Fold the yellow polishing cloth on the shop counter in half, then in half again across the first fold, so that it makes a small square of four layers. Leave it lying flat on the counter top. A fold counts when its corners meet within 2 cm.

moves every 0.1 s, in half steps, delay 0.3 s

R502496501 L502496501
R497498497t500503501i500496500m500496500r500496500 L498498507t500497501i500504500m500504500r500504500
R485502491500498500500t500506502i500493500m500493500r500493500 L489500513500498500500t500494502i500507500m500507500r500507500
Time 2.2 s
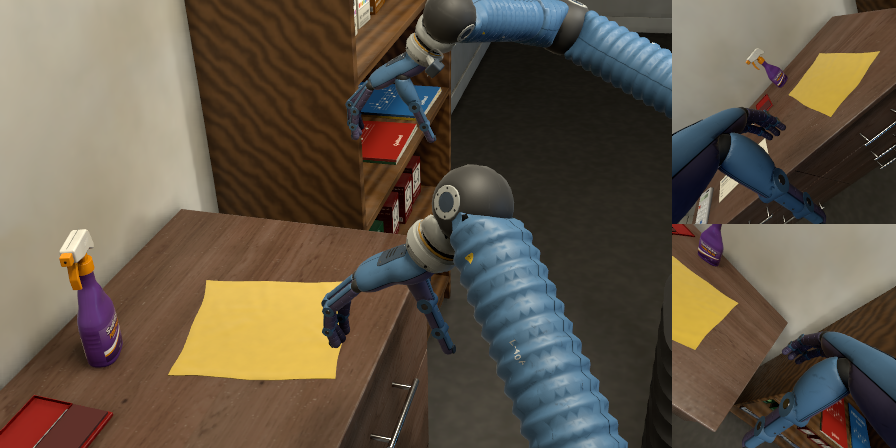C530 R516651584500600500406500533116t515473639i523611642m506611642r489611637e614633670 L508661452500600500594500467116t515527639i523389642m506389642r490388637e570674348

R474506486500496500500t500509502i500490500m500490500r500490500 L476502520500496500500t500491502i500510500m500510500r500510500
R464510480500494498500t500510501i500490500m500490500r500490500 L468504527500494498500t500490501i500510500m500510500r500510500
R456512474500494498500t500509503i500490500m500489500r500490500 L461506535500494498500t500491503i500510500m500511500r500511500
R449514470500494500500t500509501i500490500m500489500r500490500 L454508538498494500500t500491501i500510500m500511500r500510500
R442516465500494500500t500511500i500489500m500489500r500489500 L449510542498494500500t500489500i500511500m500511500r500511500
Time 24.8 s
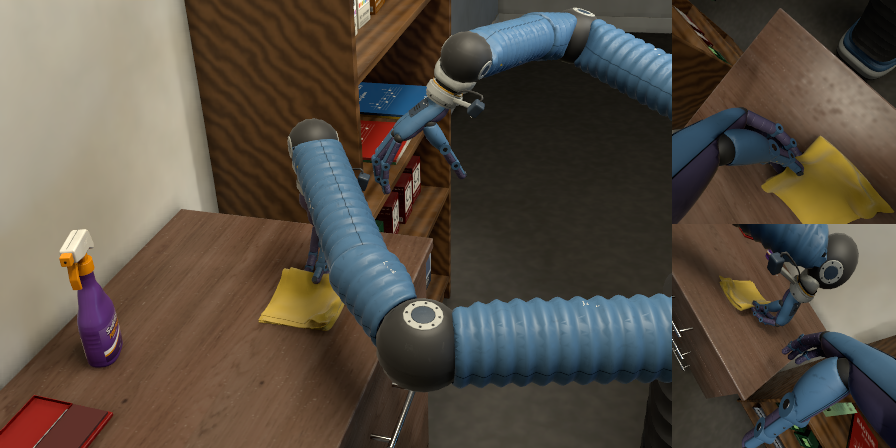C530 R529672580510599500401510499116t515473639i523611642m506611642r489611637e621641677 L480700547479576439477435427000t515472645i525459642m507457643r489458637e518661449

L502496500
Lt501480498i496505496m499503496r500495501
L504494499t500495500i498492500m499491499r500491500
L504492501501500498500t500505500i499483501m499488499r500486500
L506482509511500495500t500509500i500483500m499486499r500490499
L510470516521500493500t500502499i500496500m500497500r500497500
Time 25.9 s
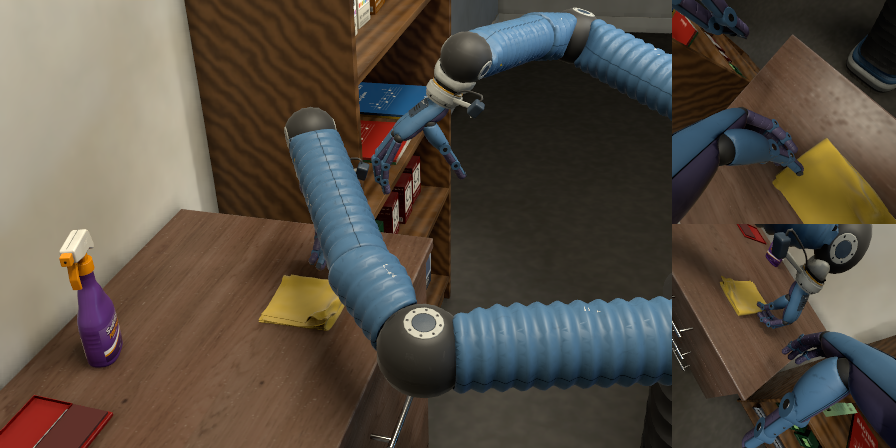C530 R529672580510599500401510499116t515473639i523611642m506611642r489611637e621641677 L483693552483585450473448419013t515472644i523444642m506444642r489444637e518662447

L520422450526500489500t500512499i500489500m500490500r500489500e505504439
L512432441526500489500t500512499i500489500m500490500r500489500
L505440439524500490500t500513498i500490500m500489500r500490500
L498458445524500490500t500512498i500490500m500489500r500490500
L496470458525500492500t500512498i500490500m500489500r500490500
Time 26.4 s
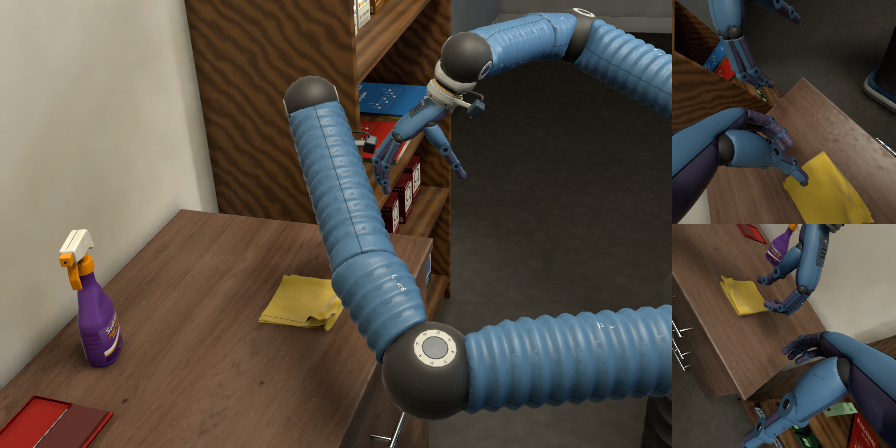C530 R529672580510599500401510499116t515473639i523611642m506611642r489611637e621641677 L490673546491596473470471409045t515488644i523427642m506428642r489427637e520660435

L497484478515500494500t500512498i500489500m500490500r500489500
Lt500511501i500489500m500490500r500489500
L502498501t500506501i500489500m500489500r500489500
Lt500511499i500489500m500489500r500489500
Lt500513497i500490500m500489500r500490500
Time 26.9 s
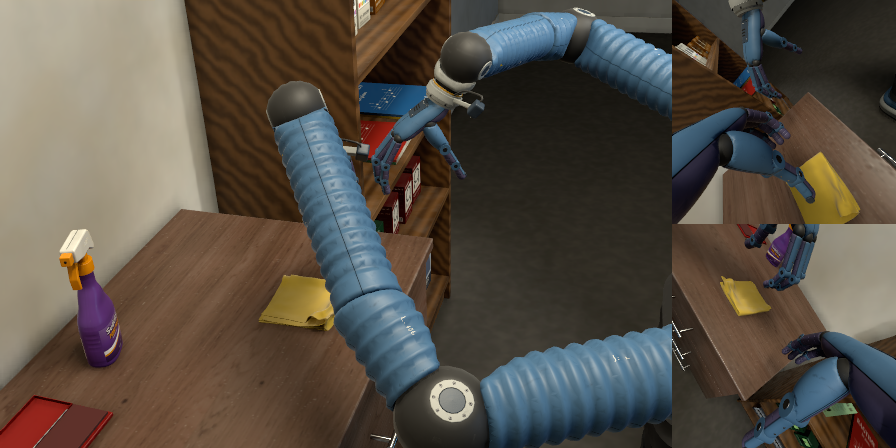C530 R529672579510599500401510499116t515473639i523611642m506611642r489611637e621641677 L490666537497600491468490406081t515507642i523410642m506410642r489410637e522664420

L502496500t500513496i500490500m500490500r500490500
Lt500510497i500491500m500491500r500491500
L502496501
hold
hold
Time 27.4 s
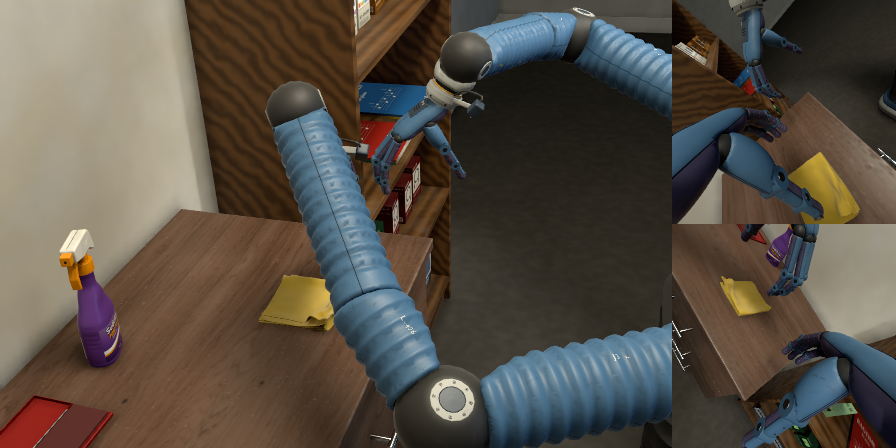C530 R529672579510599500401510499116t515473639i523611642m506611642r489611637e621641677 L489666537497599490468490406115t515523640i523393642m506393642r489392638e522664421

hold
L495502481502500500500
L487508456504500499500
L475518426506500499500e516520442
L467524409
L465530402504498499500
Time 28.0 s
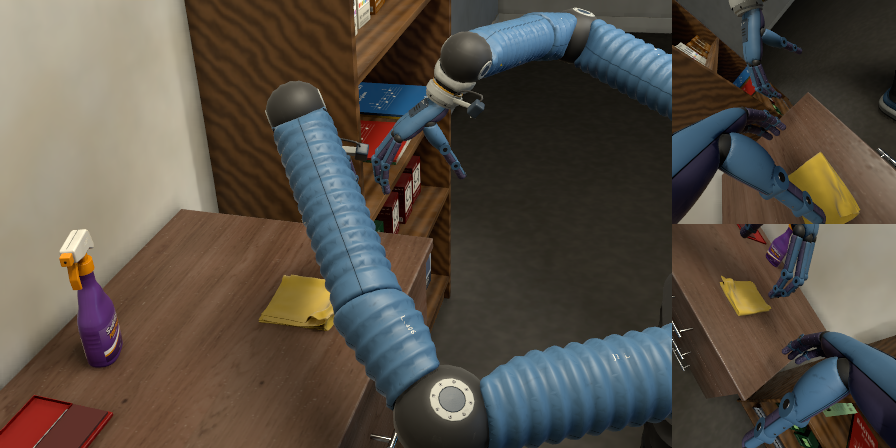C530 R529672579510599500401510499116t515473639i523611642m506611642r489611637e621641677 L489666536497600491468490406116t515527639i523389642m506389642r489388638e522665420

L466540405504498499500
L468552413504500499500e528534437
L473562424504500499500e527534444
L482574445504500499500e524536455
L489578466504500499500
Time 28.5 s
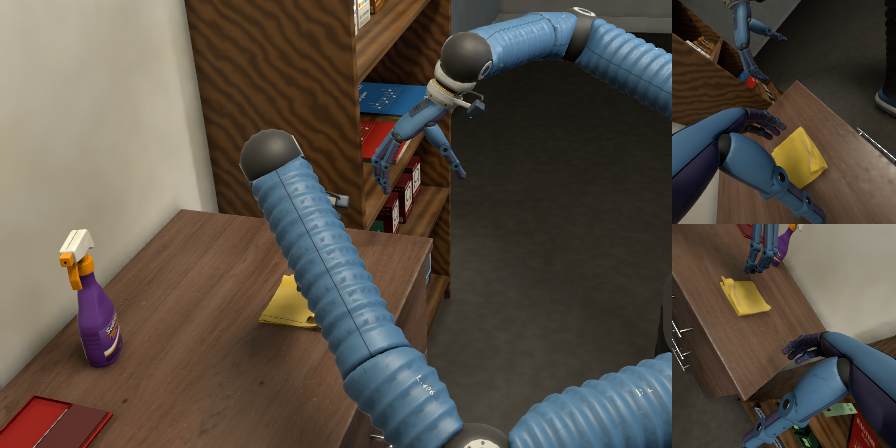C530 R529672579510599500401510499116t515473639i523611642m506611642r489611637e621641677 L481674514498600495469495405116t515527639i523389642m506389642r489388638e528672402

L496566484504500499500
L499548496504500499500
L502534501
L502526501
L502518501
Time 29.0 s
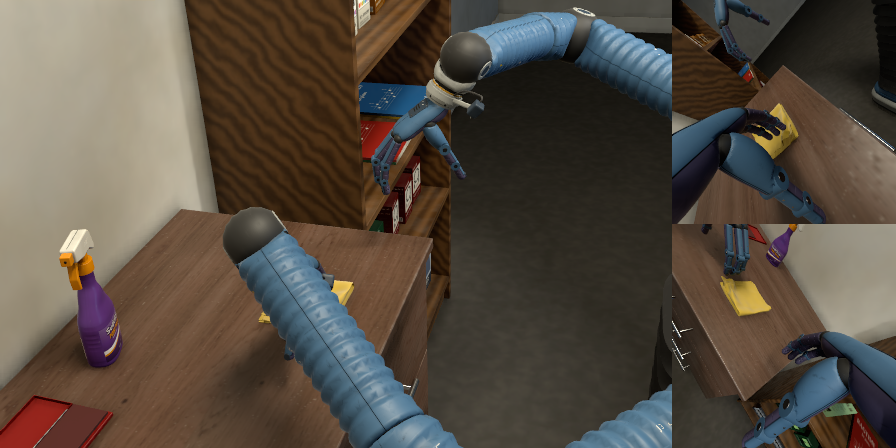C530 R529672579510599500401510499116t515473639i523611642m506611642r489611637e621641677 L476693501500600499469499405116t515527639i523389642m506389642r489388638e535681389

L502514501
L502510501
L502506500i500501500
hold
L502500501
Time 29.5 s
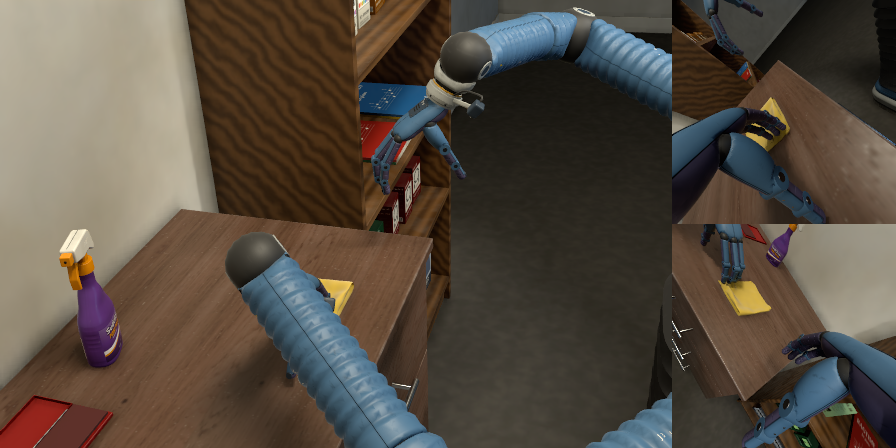C530 R529672579510599500401510499116t515473639i523611642m506611642r489611637e621641677 L476701501500600500468500405116t515527639i523388642m506389642r489388638e536684388

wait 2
Li499501500
Lm500501501
hold
Li500501501
L502498500
L502486500
L504468499
L506446500e492474508
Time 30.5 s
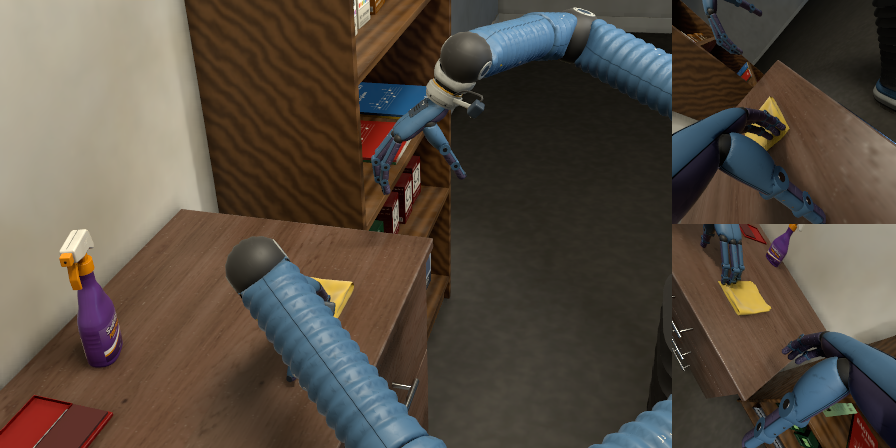C530 R529672579510599500401510499116t515473639i523611642m506611642r489611637e621641677 L476702501500600501468501405116t515527639i523389642m506389642r489388638e537685388

L508430498e490470511
L513420493i500499499e492470508
L518416489m500499499
L523414484
L526416479
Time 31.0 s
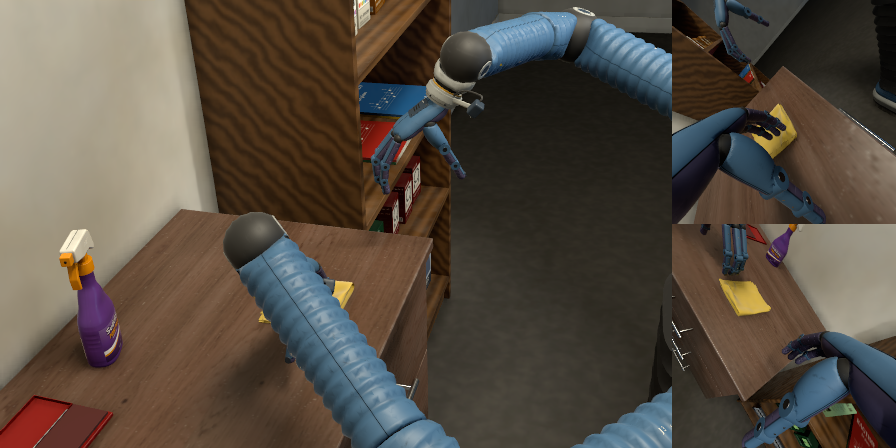C530 R529672579510599500401510499116t515473639i523611642m506611642r489611637e621641677 L477690500500600500468500405116t515527639i523390643m506390643r489388638e536680389

L526434479
L521454484
L513474493
hold
L504496501
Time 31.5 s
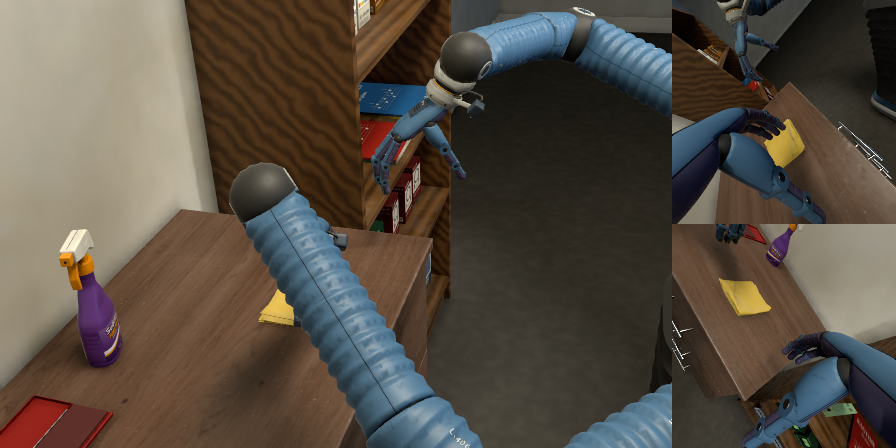C530 R529672579510599500401510499116t515473639i523611642m506611642r489611637e621641677 L482671495500600500469500405116t515527639i523389642m506389642r489388638e536673387

hold
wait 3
L503494503
hold
hold
hold
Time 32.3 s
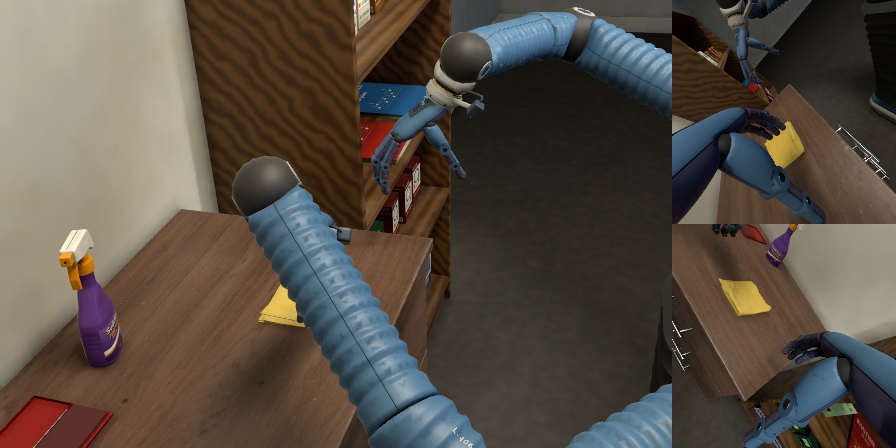C530 R529672579510599500401510499116t515473639i523611642m506611642r489611637e621641677 L483670495500600500469500405116t515527639i523389642m506389642r489388638e536672386

L501498506500488500500t500493502i500504500m500504500r500503500e500498500
L497500511500478498500t500489502i500508500m500507500r500507500
L495500514498468499500t500487502i500510500m500510500r500510500
L494500516498462499500t500490504i500510500m500510500r500510500
L491502521498460500500t500488501i500510500m500511500r500510500
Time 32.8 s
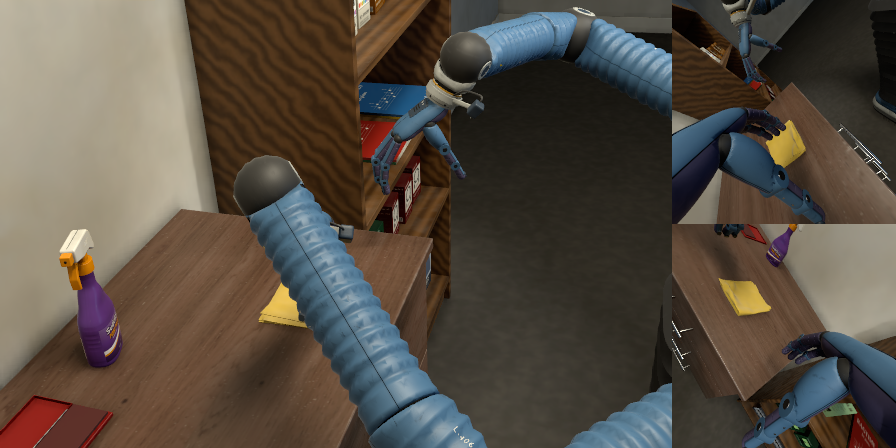C530 R529672579510599500401510499116t515473639i523611642m506611642r489611637e621641677 L483670495500600500474500403116t515524640i523391642m506391642r489390637e536672386

L489504523500460500500t500489500i500511500m500511500r500510500e498490500
L488504526500460500500i500511500m500511500r500511500e497494505
L486504526498462500500t500505497i500511500m500510500r500511500e494496510
L485506531498462500500t500504498i500510500m500510500r500511500e491492515
L485510531498460499500t500499497i500510500m500511500r500510500e490498517
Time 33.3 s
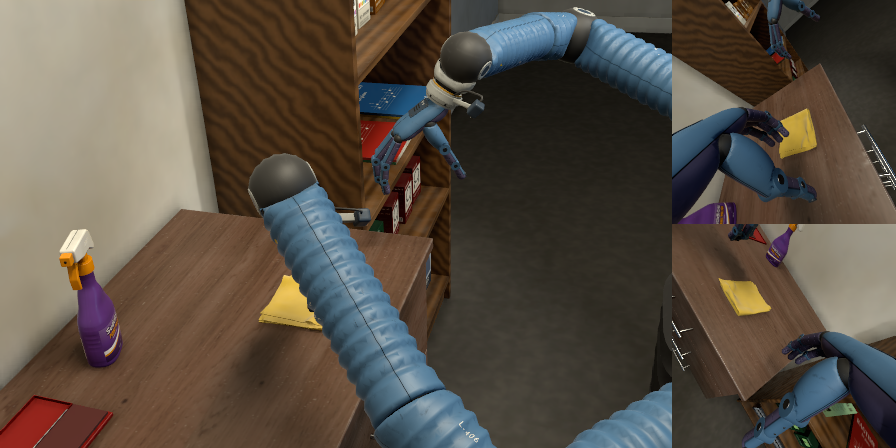C530 R529672579510599500401510499116t515473639i523611642m506611642r489611637e621641677 L480671500502600499508498400079t515503644i523409642m506408642r489407637e537670385

L485508531500460498500t500491499i500510500m500511500r500510500e489498521
L485508531500460500500t500490501i500511500m500511500r500511500
L486512528498460500500t500490501i500510500m500510500r500511500
L486514528498460500500t500491501i500504500m500504500r500505500
L486514528498462500500t500491501i500503500m500503500r500503500
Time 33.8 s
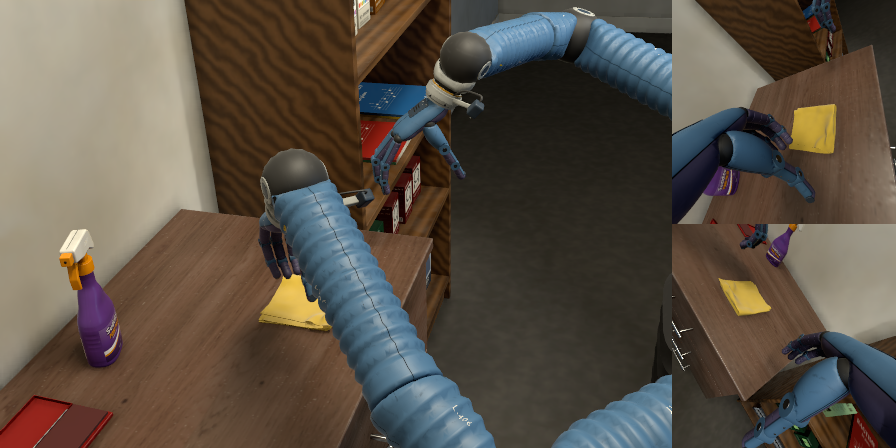C530 R529672579510599500401510499116t515473639i523611642m506611642r489611637e621641677 L475674508505600498543496410062t515502642i523426642m506426642r489424638e535668388

L486514528498462500500
L488516528498460499500t500495500
L488520526498460499500t500495500
L489522523498460500500t500498500i500501500e486498528
L489522521498460500500t500493501i500504499m500503500
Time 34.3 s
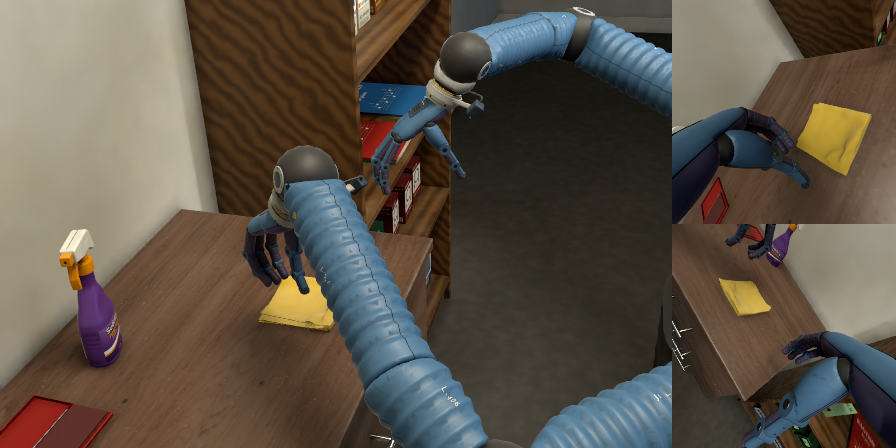C530 R529672579510599500401510499116t515473639i523611642m506611642r489611637e621641677 L470679515506600499573494431039t515488644i523434642m506434642r489433637e532667393

L490522519498460500500t499499500i500500501m500500501
L492524518498462500500i500499501
L495526514498462499500m500499500
L497526511498460499500t500501500
L498522507498460499500
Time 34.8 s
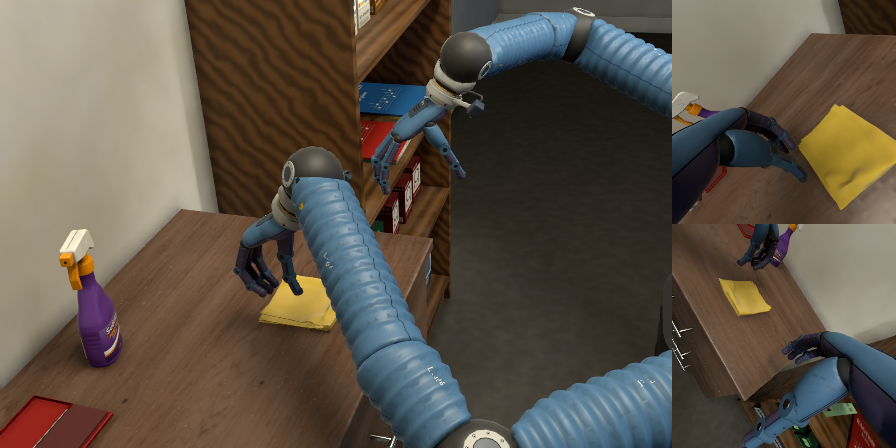C530 R529672579510599500401510499116t515473639i523611642m506611642r489611637e621641677 L467686521508600500592493463031t515482645i523436642m506435642r489433637e529667401

L499520504498460499500e490500527
L501516504498460499500
L500512502496462501500
L502510500496468501500
L502508501498474499500
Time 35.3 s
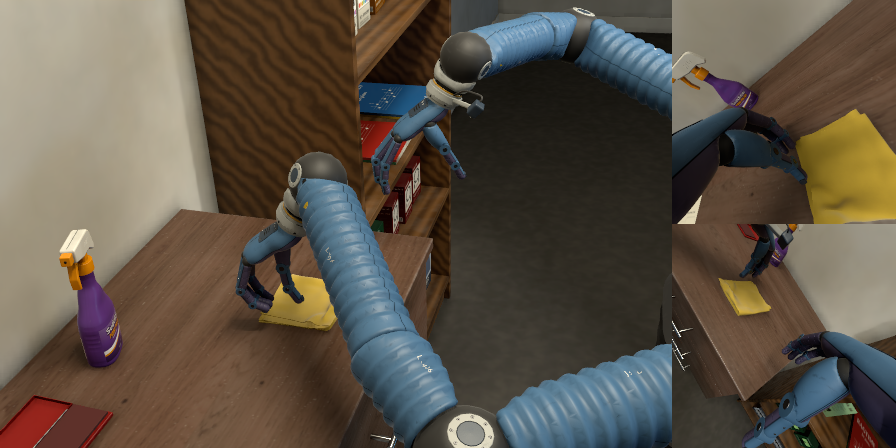C530 R529672579510599500401510499116t515473639i523611642m506611642r489611637e621641677 L466693523510600502600490498034t515483645i523435643m506434642r489433637e526668407

L502504501500484498500
hold
hold
hold
L502496500
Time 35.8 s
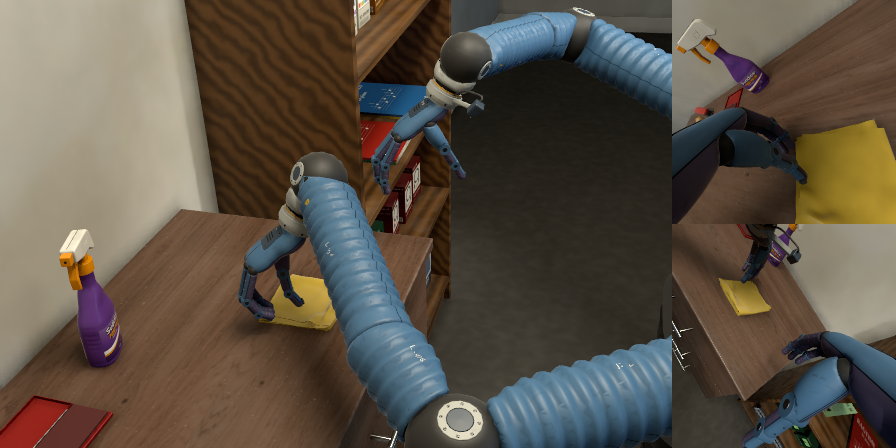C530 R529672579510599500401510499116t515473639i523611642m506611642r489611637e621641677 L466696523510599503597490522034t515483645i523435643m506434642r489433637e524668412

hold
L501496498
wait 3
L500504500498500500500
L500516502497500503500
L502522501495500503500
L502522501495500503500
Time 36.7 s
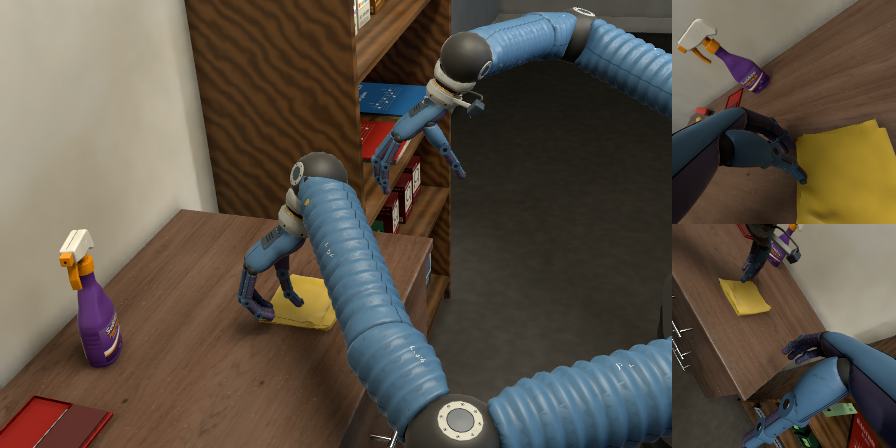C530 R529672579510599500401510499116t515473639i523611642m506611642r489611637e621641677 L466696523510599502597490521034t515483645i523435643m506434642r489433637e524668412

L502518501495500503500
L502512501495502503500
L504504501495502503500i500499500
hold
L502502500
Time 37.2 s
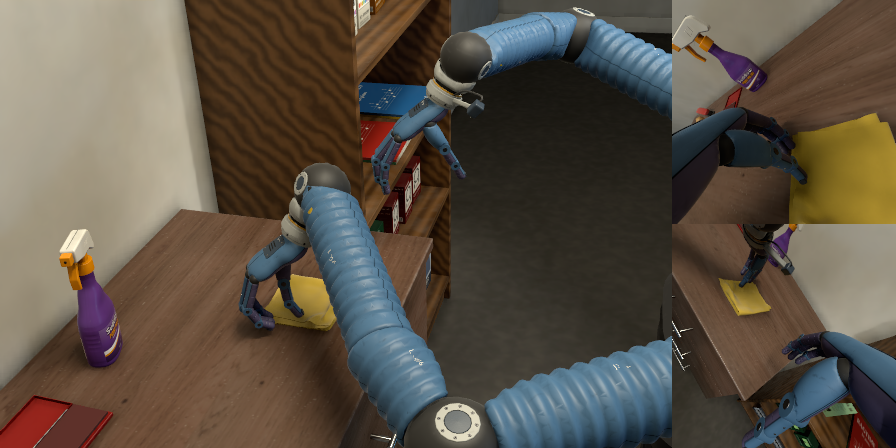C530 R529672579510599500401510499116t515473639i523611642m506611642r489611637e621641677 L465701523508600498597493522033t515483645i523435642m506434642r489433637e524670413

Li500499500
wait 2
L504500499t500502500i501496501m500498500r500498500
L506500500i501495501
L506502500m500498500
Lt500502499i500496501
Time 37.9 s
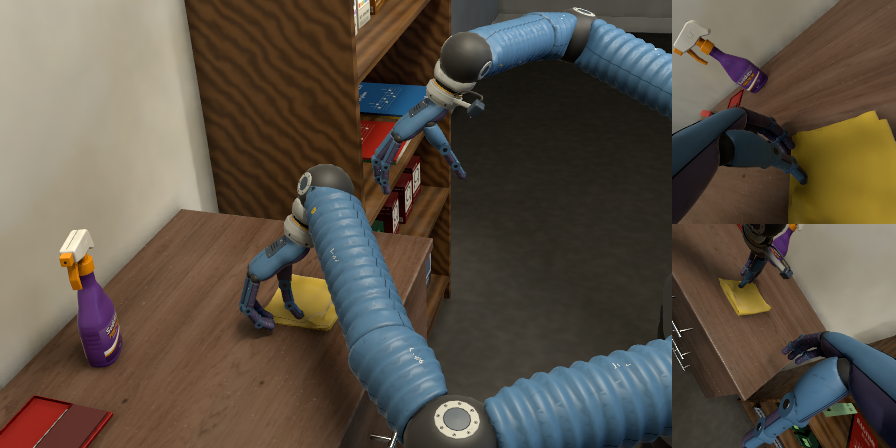C530 R529672579510599500401510499116t515473639i523611642m506611642r489611637e621641677 L465702523506600496598495521034t515484644i523435642m506434642r489433637e524670414

hold
hold
hold
L501486498501502498500i501497501
L501472498501506498500t501504499i501495501m500498500r500499500
L504456493502508500500t500507499i500493500m500495500r500495500
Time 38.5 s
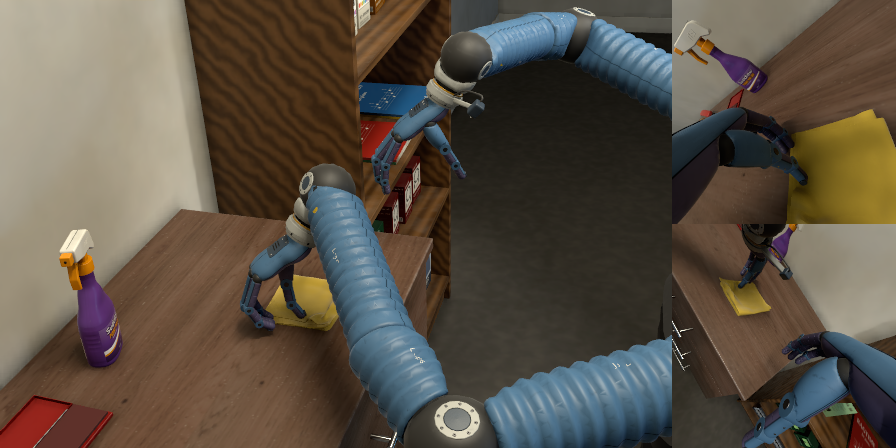C530 R529672579510599500401510499116t515473639i523611642m506611642r489611637e621641677 L466701523506600496598495521037t515484644i523432642m506432642r489431638e524670414

L510444489504510499500t500510499i500494500m500492500r500492500
L514430482504510499500t499512499i500493500m500490500r500490500
L518426473502508500500t500512499i500492500m500490500r500490500e507472478
L524428465501508498500t500511498i500490499m500489500r500489500e511470468
L527432460501508498500t500510498i500490500m500489500r500489500
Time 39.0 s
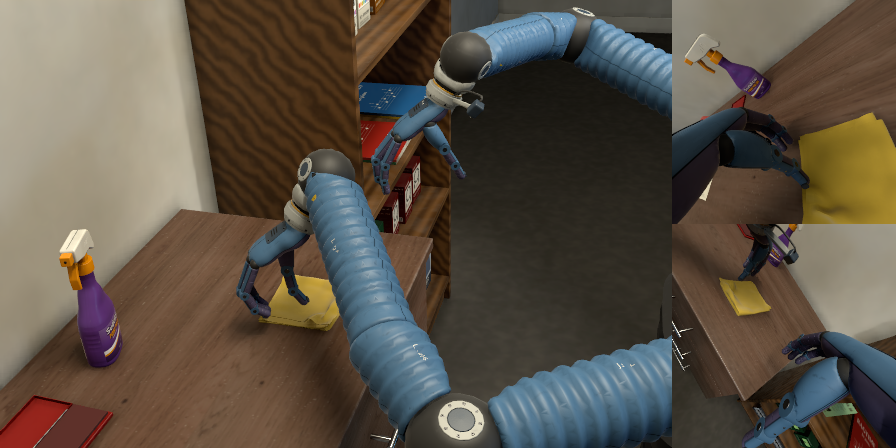C530 R529672579510599500401510499116t515473639i523611642m506611642r489611637e621641677 L467692522507600498599494515051t515491644i523424643m506425642r489425638e525667412

L529438458503510497500t500510500i500490500m500489500r500489500
L529448460504510499500t500510501i500489500m500490500r500490500
L524460465502508500500t501508501i500489500m500490500r500490500
L518472475501508498500t500514497i500489500m500489500r500490500
L511484487t500513496i499490500m500489500r500489500
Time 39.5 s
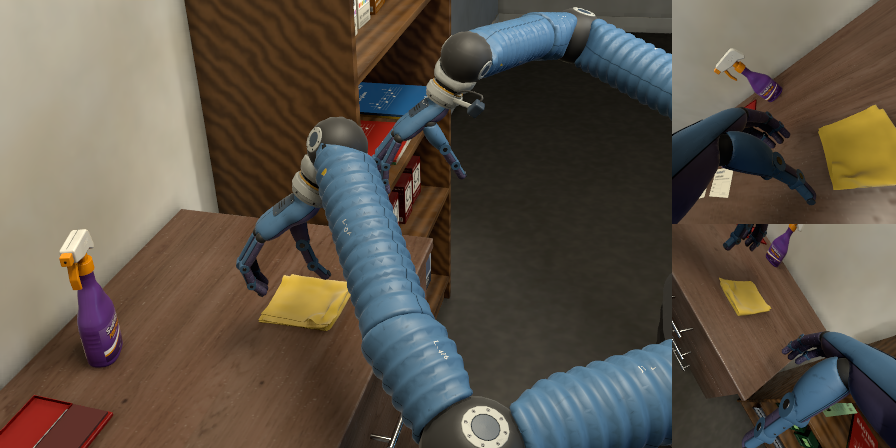C530 R529672579510599500401510499116t515473639i523611642m506611642r489611637e621641677 L473675512508600499600492506085t515508643i523408643m506408642r489407638e528660403

L505492497t500512496i499490500m500490500r500490500
hold
hold
hold
hold
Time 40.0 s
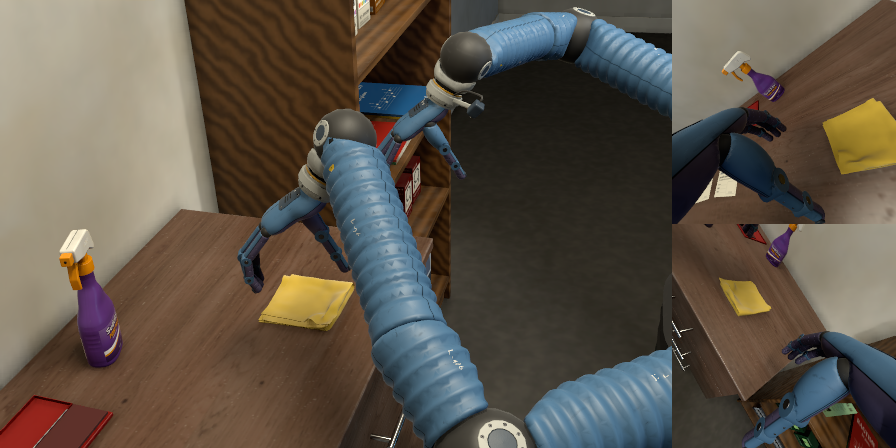C530 R529672579510599500401510499116t515473639i523611642m506611642r489611637e621641677 L476671508509600500600491502116t515526639i523390643m506391642r489390638e530659397

hold
hold
hold
hold
hold
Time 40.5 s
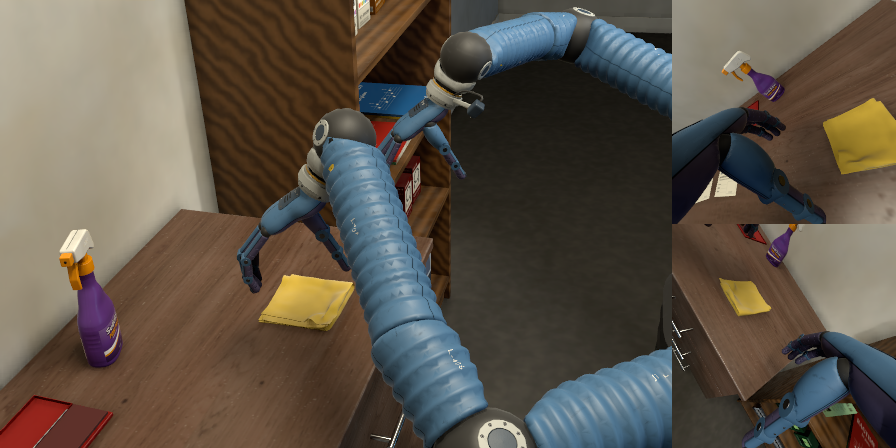C530 R529672579510599500401510499116t515473639i523611642m506611642r489611637e621641677 L476671508509600500600491502116t515527639i523389643m506389642r489389638e530659397

hold
hold
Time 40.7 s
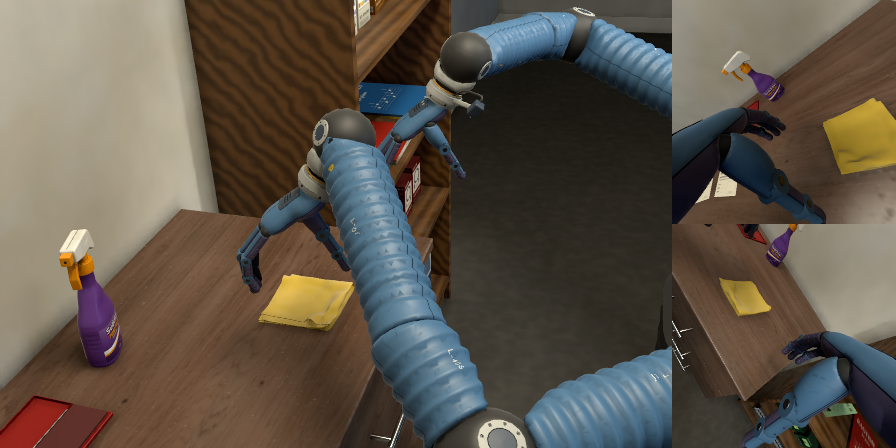C530 R529672579510599500401510499116t515473639i523611642m506611642r489611637e621641677 L476671508509600500600491502116t515527639i523389643m506389642r489389638e530659397

hold
hold
hold
hold
hold
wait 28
done
